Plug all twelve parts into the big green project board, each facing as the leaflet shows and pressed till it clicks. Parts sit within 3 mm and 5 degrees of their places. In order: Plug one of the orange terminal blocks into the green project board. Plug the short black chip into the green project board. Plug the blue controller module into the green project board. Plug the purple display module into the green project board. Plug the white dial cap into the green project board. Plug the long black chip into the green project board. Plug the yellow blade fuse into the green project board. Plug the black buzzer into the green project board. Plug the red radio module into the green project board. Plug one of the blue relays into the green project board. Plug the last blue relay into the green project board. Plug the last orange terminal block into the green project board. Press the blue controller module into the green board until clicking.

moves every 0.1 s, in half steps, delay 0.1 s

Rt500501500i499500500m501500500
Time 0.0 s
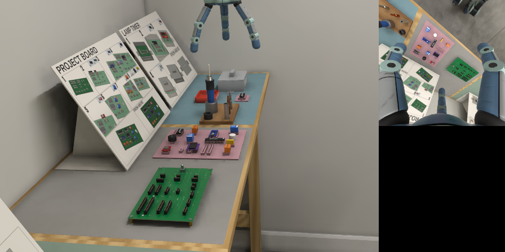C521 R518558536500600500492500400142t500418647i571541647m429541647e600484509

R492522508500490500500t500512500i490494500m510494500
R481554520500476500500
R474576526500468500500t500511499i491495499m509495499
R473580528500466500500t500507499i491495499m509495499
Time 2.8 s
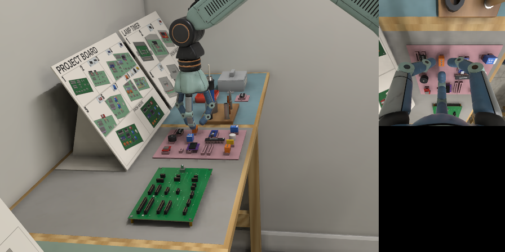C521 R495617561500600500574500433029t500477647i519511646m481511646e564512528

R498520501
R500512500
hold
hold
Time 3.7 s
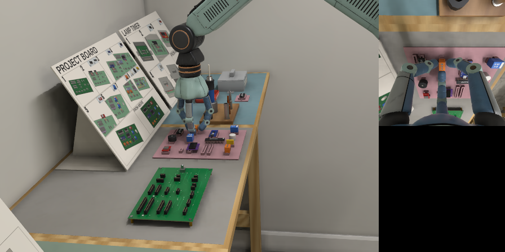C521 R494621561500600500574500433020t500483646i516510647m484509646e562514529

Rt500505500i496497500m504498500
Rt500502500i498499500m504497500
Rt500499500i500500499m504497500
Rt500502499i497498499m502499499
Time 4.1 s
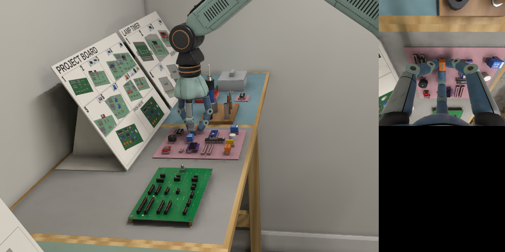C521 R494621561500600500574500433014t500485647i514508647m488507647e562514529

R500492500t500507497i491495496m506497496
R501480502t500511495i487492493m510495493
R501468502t500509496i489493494m508495495
R500466500
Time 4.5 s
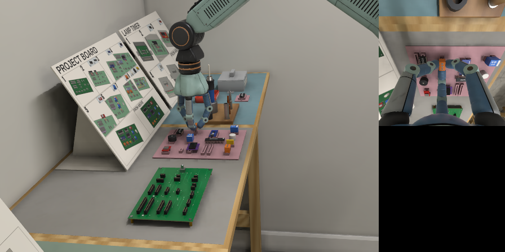C521 R495617561500600500574500433010t500487646i512508646m490506645e564513529

R500476500
Rt500509496i490492494m508496496
hold
hold
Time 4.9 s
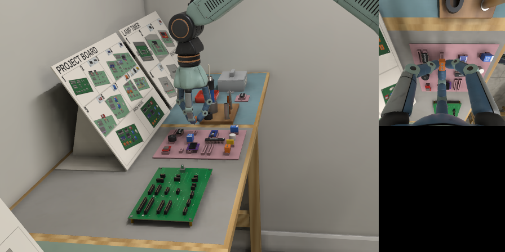C521 R495614561500600500574500433010t500487646i512508647m490506646e565511528

R499492482i489491494m509495495
R497482461
R497482438t500510495i489491493
R497490422502498499500i488491493m509494495
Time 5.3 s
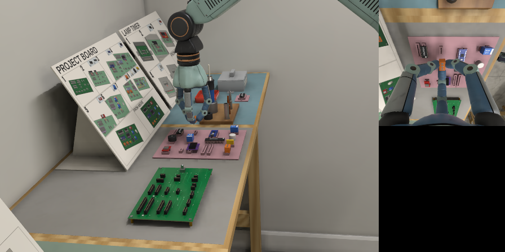C521 R494612556500600500574500433010t500487646i513507647m490506646e565510526

R496496410
R495498402501500498500
R497500399t500511495i488490492m510494494
R497500399
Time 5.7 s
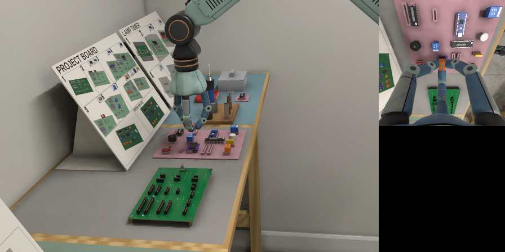C521 R493611536501600502575501434010t500487646i512507647m490506646e566506517

R497500399500500500500
R497500401502500499500i487489492
R498498403
R498498403
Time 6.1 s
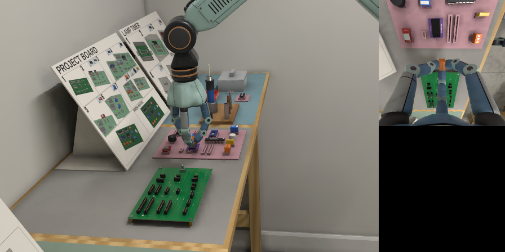C521 R493611511501600503575501434010t500487647i512507646m490506645e567504506

R496498404499498498500
R495500400
R494502398502500499500
R495502400
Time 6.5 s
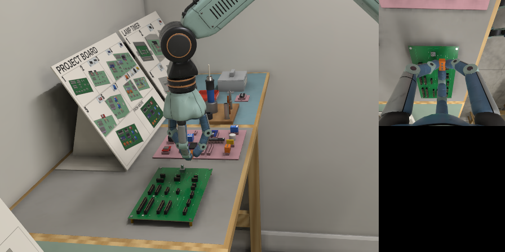C521 R492611490502600504575502434010t500487647i512507646m490506645e566505497

R495502402
R494502404500500500500
R495504414
R497508428
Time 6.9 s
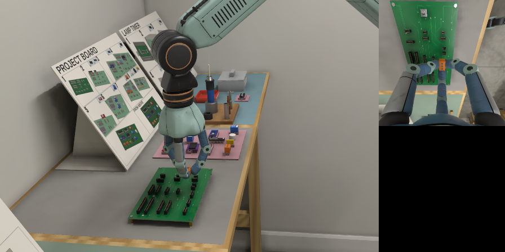C521 R491611471502600505575502434010t500487647i512507646m490506645e564508490

R498510447499500498500
R499512465t500512494i488488492
R497516482
R498520492
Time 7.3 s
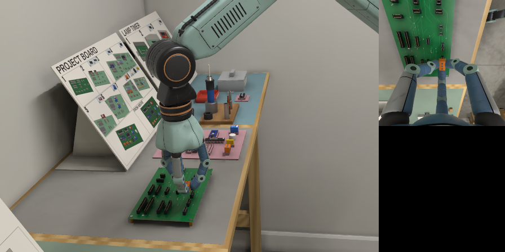C521 R490613461503600506575502434010t500487647i513507647m491506645e562512484

R499514496
R501508498
Rm509494495
hold
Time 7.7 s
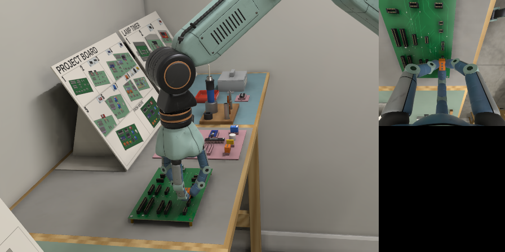C521 R490616460503600505575501434010t500487647i513507647m491506645e561513483

hold
R502500501503504503500
R504502501503506503500
R502504499503504503500t501512494m508495496
R500506500
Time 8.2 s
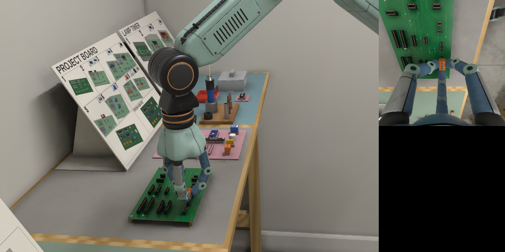C521 R491616460502600506574503432010t500487647i513507647m491506645e561513483

R500506500
R500504500
R500504500
hold
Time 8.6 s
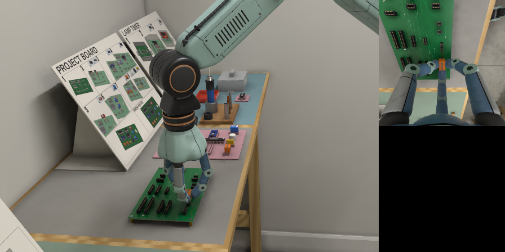C521 R491617460501600507573505432010t500487647i513507647m491506646e561513483

hold
R500508500498502499500
R500514500497502497500
R500518500
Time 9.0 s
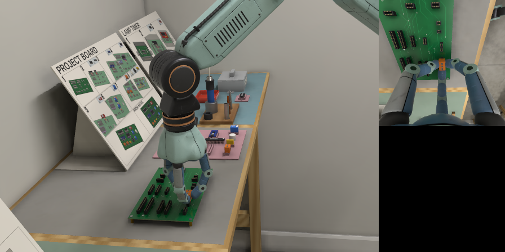C521 R491617460501600506573504431010t500487646i513507646m491506646e561513483

R500524500
R502522499
Rt501512494m506495496
R500512500t500511494i486493492m511494493
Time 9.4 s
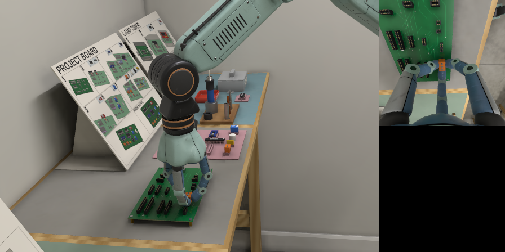C521 R490619460502600506573503431009t500487646i513506646m491505645e560514483

R501506502
hold
R502506499
hold
hold
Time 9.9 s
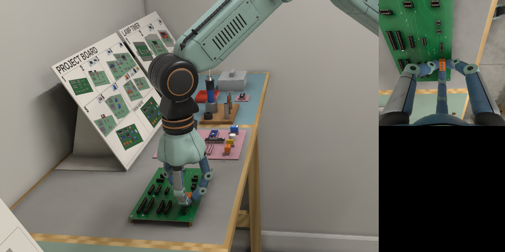C521 R490619460502600506573503431009t500487646i512507646m491506645e560514483

R502504501t500508497i490493495m508495496
R501502502t500503499i496498499m503498499
R501502502t500499500i501501500m499501500
R501500502t500497500i503501500m498502500
R502494501t500495499i504502499m496502499
R502486499t500491500i507504500m491505500
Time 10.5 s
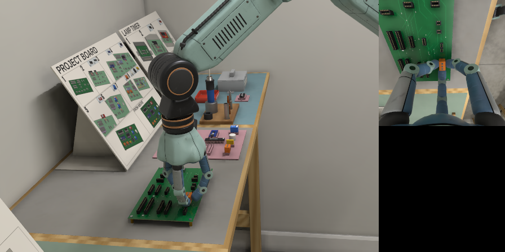C521 R491618460502600506573503431014t500485646i514509647m489507646e561514483

R502476499i505503500m491504501
R499472502m494503501
R497476519t500499500m497501501
R497482534
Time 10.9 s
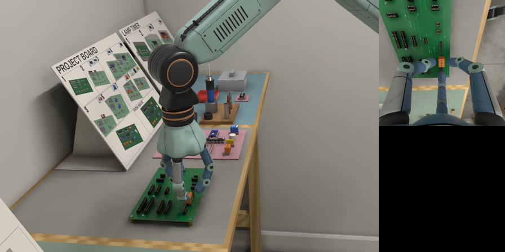C521 R491613461502600506573503431030t500477646i520512646m481511646e562511484

R499490525
hold
hold
hold
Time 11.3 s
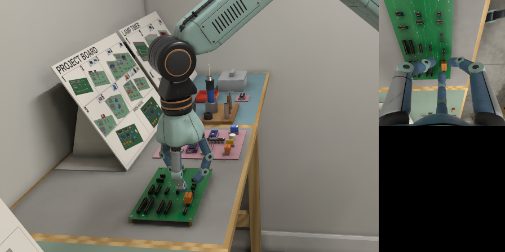C521 R490612465502600506573503431030t500477646i520512646m480511646e563510486

hold
Rt500492503i507504503m492504503
Rt500476506i524514506m476514506
Rt500458504i537521503m463522503
Rt500451498i540523498m460523498
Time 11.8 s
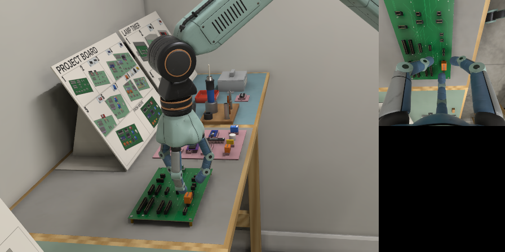C521 R490612465502600506573503431061t500462651i533519651m467519651e563510486

Rt500466495i531518494m469518494
Rt500481495
Rt500492497m492505497
Ri503502499
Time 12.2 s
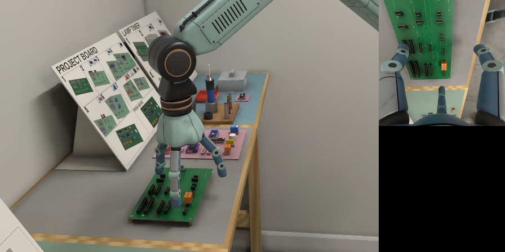C521 R490612465502600506573503431142t500419647i569540647m431540647e563510486

hold
R499500504t500508500i493496500m507496500
R498498521498506501500t500514500i489494500m511494500
R497498542498514501500t500513500i490494500m510494500
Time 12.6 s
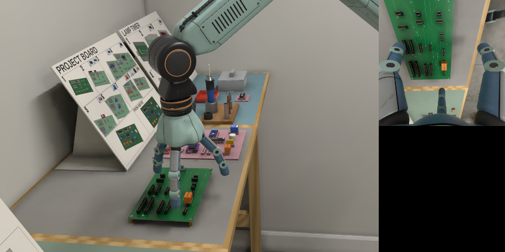C521 R490612466502600506572503431139t500421647i567539647m434539647e563510487

R498498567498522501500t500509500i491494500m510494500
R497500586500526500500t500506500i490494500m510494500
R495502601500530500500t500505500i490494500m510494500
R493502610499534502500t500505500i490494500m510494500
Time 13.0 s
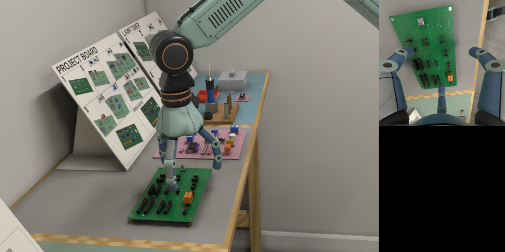C521 R490611482503600504559502420111t500434647i554531647m447531647e563508495

R494502612499534502500t500507500i490494500m510494500
R494502612500534500500t500508500i490494500m510494500
R493502610500534500500t500509500i490494498m510494497
R493502610501534502500t500509500i490494494m510494493
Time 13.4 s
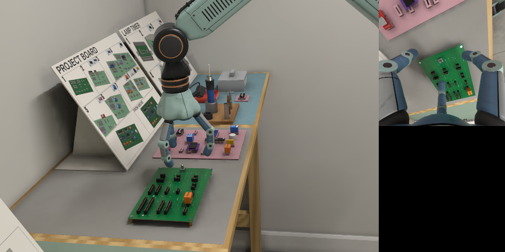C521 R488612503503600503540501408090t500441647i544525647m457525647e563508503

R494500612499534502500t500509500i490494490m510494489
R494500612499532502500t500508500i489494488m511494489
R494500612501534502500t500511494i490495491m510494492
R493500608501534502500t500512490i490495495m510495496
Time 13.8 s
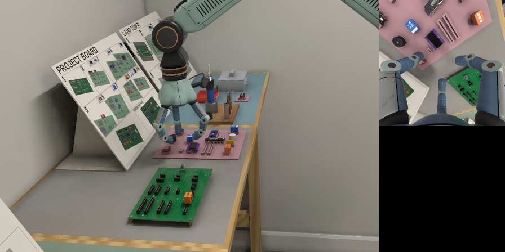C521 R487612527502600501515500401062t500452647i530517637m470517636e562510513

R492500606501532502500t500512489i493496499m507496499
R494504604501532502500t500512491
R492510591501530502500t500510495
R494516574501524502500t500507498
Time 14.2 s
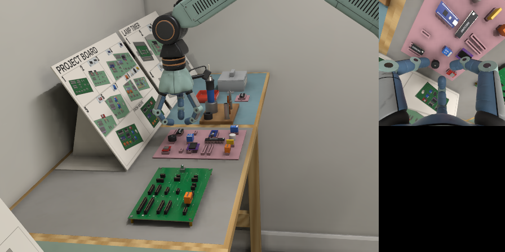C521 R485612550501600500490500400038t500468635i521512633m479512633e560515524

R495524555t500505499
R496526538t500494502i498499499m501499499
R500522521t500500498i495497497m505497497
R500516508500500500500t500503500i500500499m500500499
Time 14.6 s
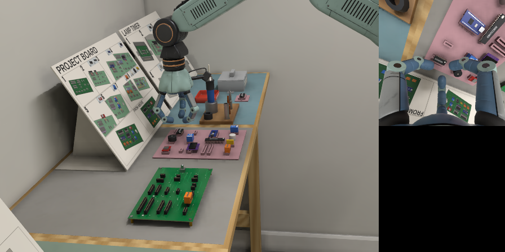C521 R484617564500600500480500402033t500472634i520511633m481511632e558522531

R501510502t500506499i501501501m499501501
R501504502
hold
hold
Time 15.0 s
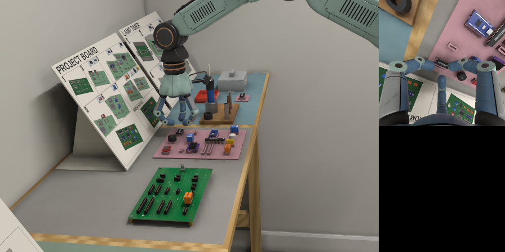C521 R484619565500600500479500402030t500477633i519512633m481511633e557523532

R500502500
R500514500
R502528499
R502528501
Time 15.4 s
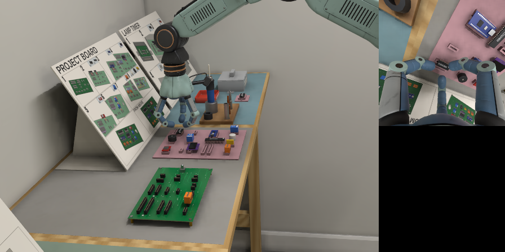C521 R485622565500600500479500402030t500477633i520512633m480511633e557524532

R501520502
R500510500
hold
hold
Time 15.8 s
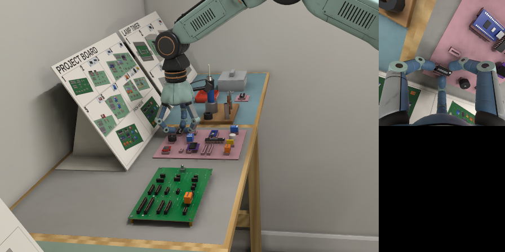C521 R485625565500600500479500402030t500477633i520512633m481511633e556525532

hold
Rt500505500i495497500m504497500
hold
Rm505497500
Rt500504500i495497500m505497500
Rt500504500i495497500m505497500
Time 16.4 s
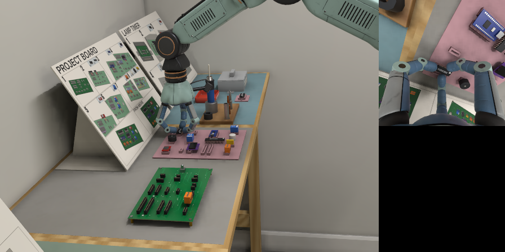C521 R485625565500600500479500402020t500482633i515509633m485509633e556525532

Rt500504500i499499500m501500500
Rt500500499i497499498m503499498
Rt500501498i494497495m506498496
Rt500501498i493497495m507497496
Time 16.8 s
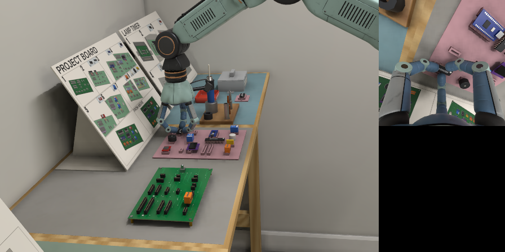C521 R485625565500600500479500402017t500484633i515508634m485508634e556525532

hold
R500496500m506498496
R501490502
R501478502
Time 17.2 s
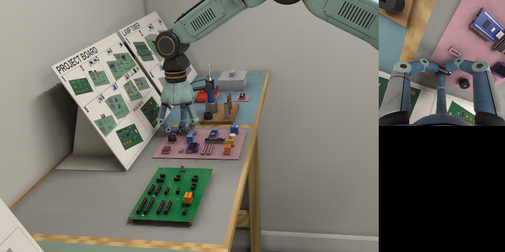C521 R485624565500600500479500402016t500485632i515507633m485507633e556524532

R501466502500502500500
R500468500
R500484500
hold
